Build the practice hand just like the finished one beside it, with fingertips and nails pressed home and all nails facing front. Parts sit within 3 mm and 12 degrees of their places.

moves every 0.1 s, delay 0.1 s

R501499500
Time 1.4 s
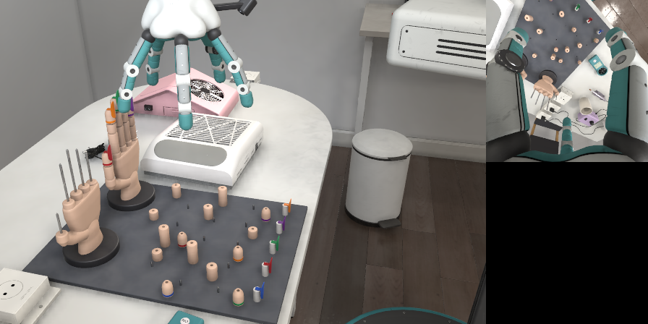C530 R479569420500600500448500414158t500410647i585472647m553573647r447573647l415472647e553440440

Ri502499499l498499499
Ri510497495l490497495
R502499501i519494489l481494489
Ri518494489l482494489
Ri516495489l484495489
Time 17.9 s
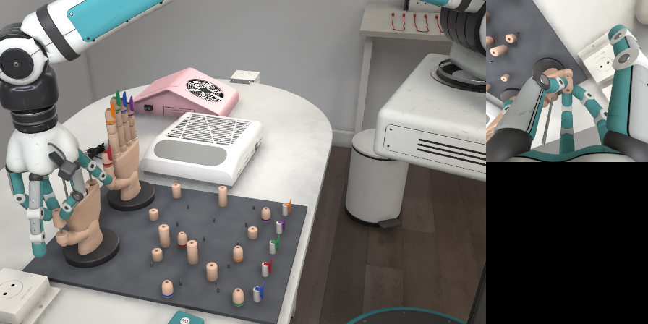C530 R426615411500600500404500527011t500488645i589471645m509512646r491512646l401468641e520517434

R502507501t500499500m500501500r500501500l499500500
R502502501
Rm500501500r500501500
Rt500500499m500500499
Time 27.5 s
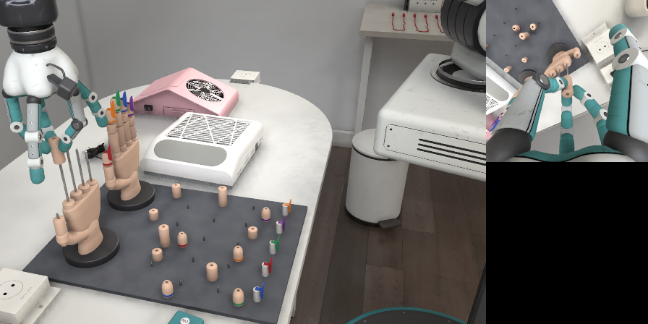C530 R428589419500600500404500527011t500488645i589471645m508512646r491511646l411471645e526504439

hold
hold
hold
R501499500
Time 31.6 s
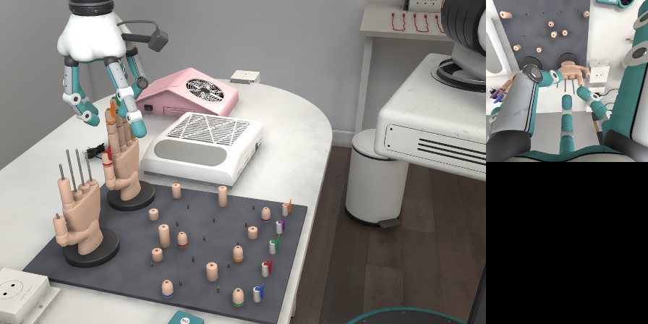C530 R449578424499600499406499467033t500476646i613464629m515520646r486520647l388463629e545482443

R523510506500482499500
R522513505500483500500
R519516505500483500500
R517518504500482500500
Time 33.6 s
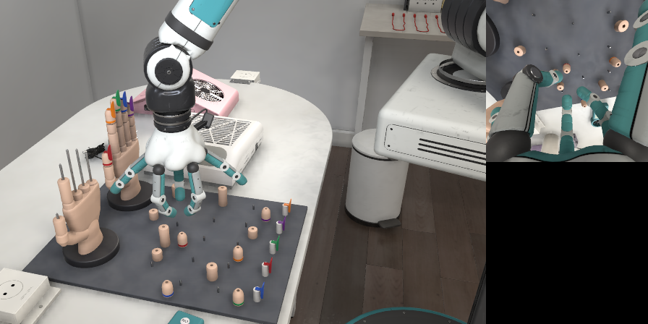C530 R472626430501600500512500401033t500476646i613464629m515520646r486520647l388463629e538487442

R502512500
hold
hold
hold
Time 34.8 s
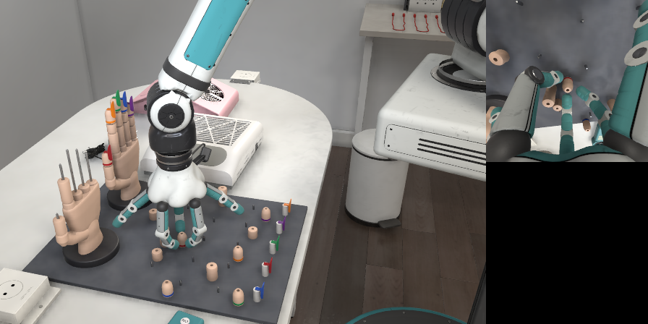C530 R471642430500600500516500401028t500478647i613464629m513518647r487517647l388463629e530497441

Rt500506499m496495499r504495499
Rt500506500m497495500r504495500
Rt500505500m497495500r503495500
Rt500505500m497496500r503496500
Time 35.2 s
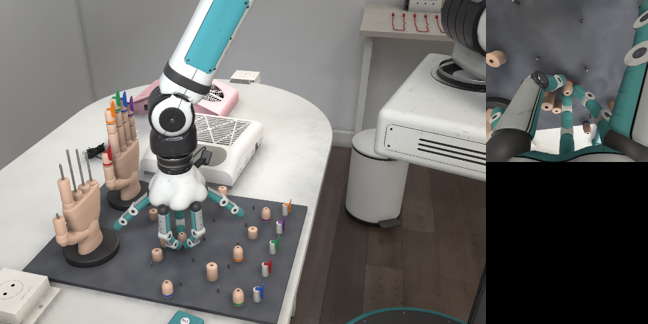C530 R471643430500600500516500401015t500484647i613464629m510513647r491512647l388463629e530498441

R501497501t500503498m498498498r502497498
R501490500t500515490i497501503m492489491r508489491l503501503
R501479500t500525482i494502505m486481484r514481484l506502505
R502465500t500530477m483478481r517478480l506502505
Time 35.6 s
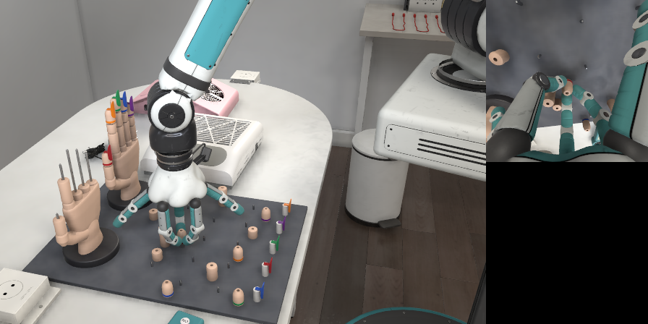C530 R471640430500600500516500401011t500486646i611464630m509511646r492510647l389464630e531496441

R501456500500498500500t500528478i494502505l506502505
R499451500500493500500i494502505l506502505
R497450499500489500500t500527479i494502505l506502504
R494451498500486499500t500527480i494502504r517478480l506502504
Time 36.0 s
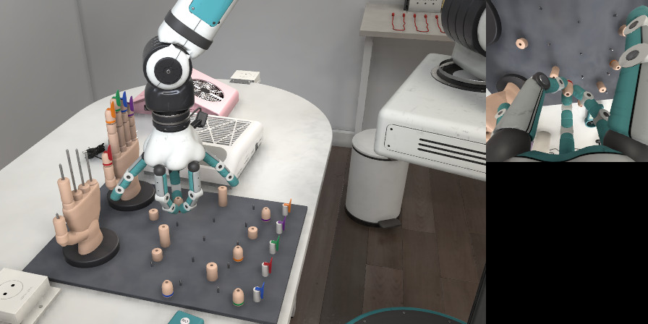C530 R470621430499600500523500403010t500488645i604466636m508511646r492510646l396466637e539486442

R491453496500483499500i493502504l506502504
R487455496500482500500i493502504m483478481l506502504
R484458495500483500500i493502504l507502504
R481461493500483500500t500526480i493502504l506502503
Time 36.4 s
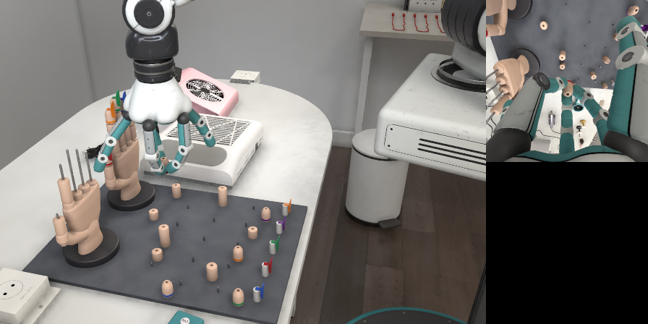C530 R465601428500600500546500411010t500488645i596469641m508511646r492510646l404468641e547480443

R477464491500483500500i494502503l505502503
R473467489500483500500
R469471487500482500500
R466477485500482500500
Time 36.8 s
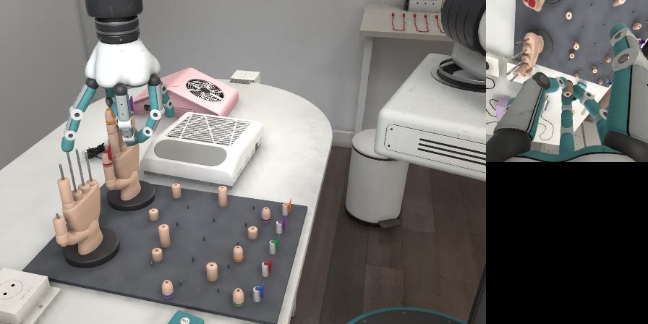C530 R454586424500600500568500427010t500488645i590471645m508511646r492510646l409470645e546481443

R464484484500483500500
R463494483500483500500
R463505483500483501500
R467518485499483501500
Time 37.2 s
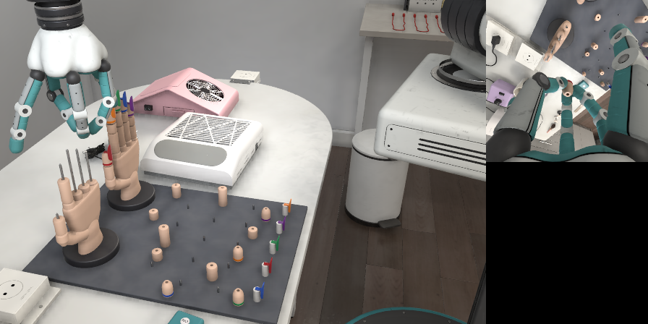C530 R437581417501600500585499448010t500488645i590471645m508511646r492510646l410471645e535491439

R473528488499483501500
R482536491500485501500
R491539494500488501500t500526481r518478480
R497536497500493501500
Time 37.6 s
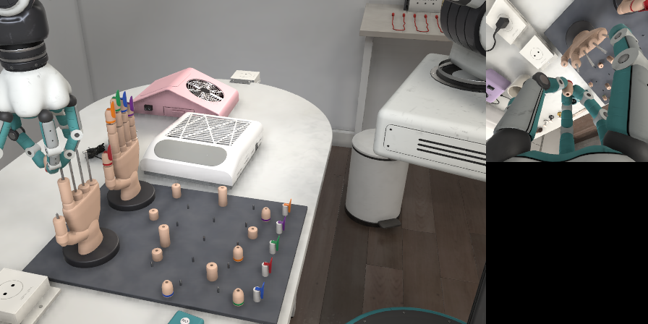C530 R426595412501600500595499470010t500488645i590471645m508511646r492510646l410471645e524508435

R500529500
R501520501
R501512501m482479480r518478479
R501505500
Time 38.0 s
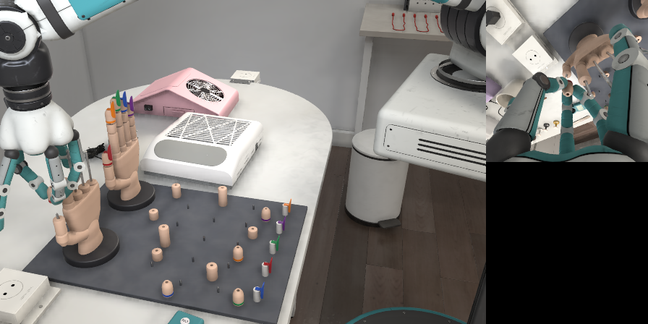C530 R425607411500600500596500473010t500488645i590471645m509511646r493510646l410471645e521515434

hold
hold
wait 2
R502502500
R502506499
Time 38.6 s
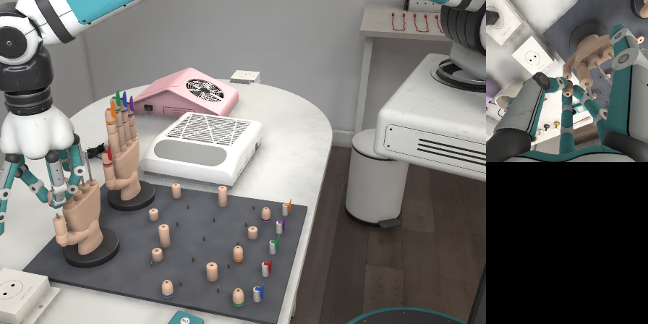C530 R425608411500600500596500473010t500488645i590471645m508511646r493510646l410471645e521515434

R501508499
R500507499
R501506500
R502505501
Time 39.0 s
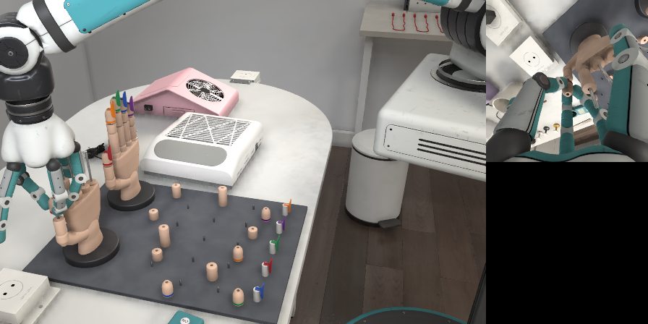C530 R425611411500600500596500473010t500488645i590471645m508511646r493510646l410471645e520517434

R501503501
hold
hold
R501503501497500499500
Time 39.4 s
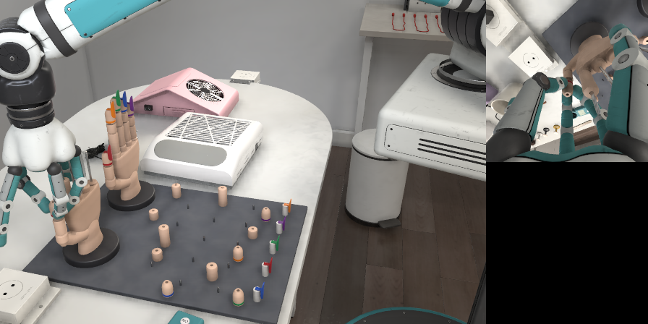C530 R425613411500600500596500473010t500488645i590471645m508511646r493510646l410471645e520518434

R500506502495499499500
R500508502
R501508501t500525482m481479481r519478479
R501507501
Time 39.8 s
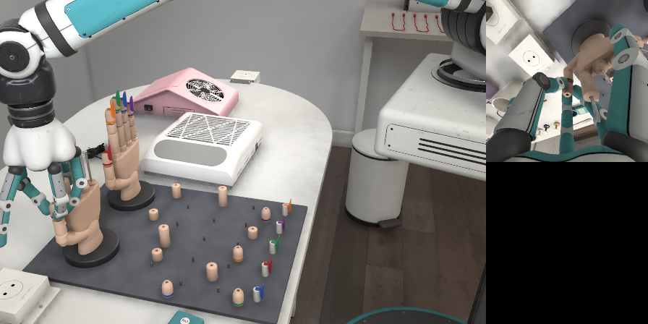C530 R425614411501600496597498474010t500488645i590471645m508511646r493510646l410471645e519519435

R501506501
hold
hold
hold
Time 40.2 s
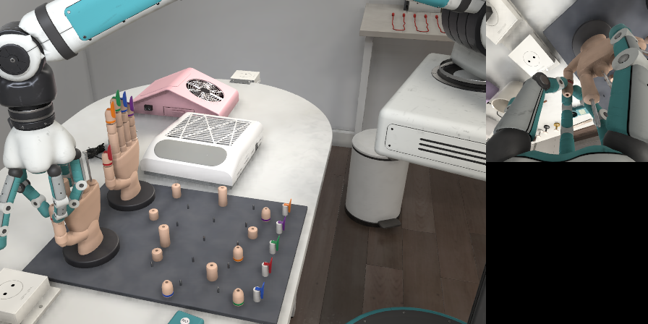C530 R425614411501600496597498474010t500488645i590471645m508511646r493510646l410471645e519520435

R502506502500501499500t500519487m485484486r515483485
R502505502t500507496m495494496r506494496
R502504502t500499500m500500501r500500501
Rm500501500r499500500
Rt500499500r500500499
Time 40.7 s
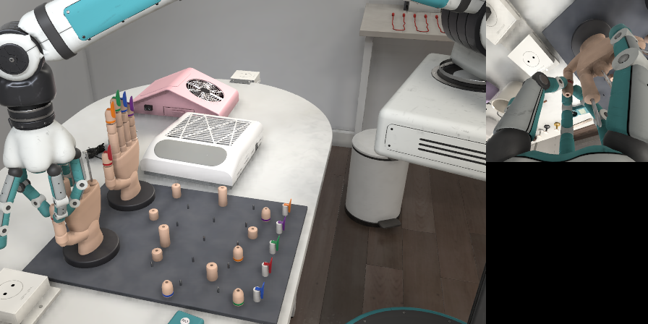C530 R425614411502600496596497474012t500487646i590471645m509512646r492511647l410471645e519520435

Rm500500499r500500499
Rt500497499m501502499r499502499
Rt500492500i508497496m504505499r496507499l493498496
Rt500489501i515495491m506508500r494510500l487496492
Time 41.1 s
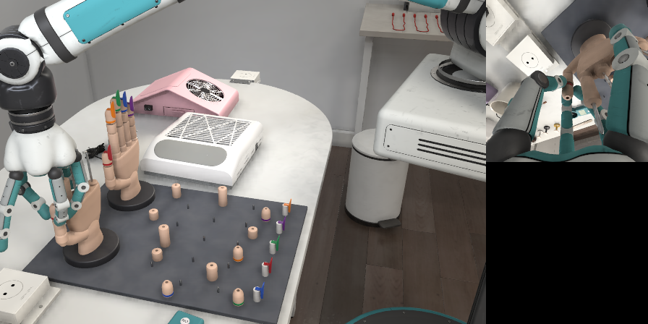C530 R425616411502600496596497473016t500485646i590471645m510514646r491512647l410471645e519520435

Rt500493501i516495490m504505501r495507500l487496492
Ri513496491r498503501l487496491
Ri510497492l489496491
hold
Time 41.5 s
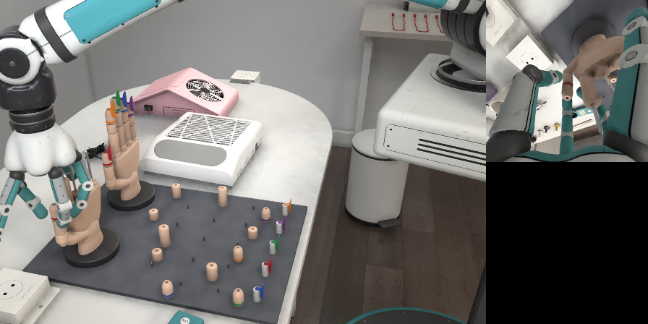C530 R425616411502600496596497473033t500476646i606466635m515520646r485520646l396466637e519520435

Ri504499496l495498496
Ri502499498
R501494500
R501486500
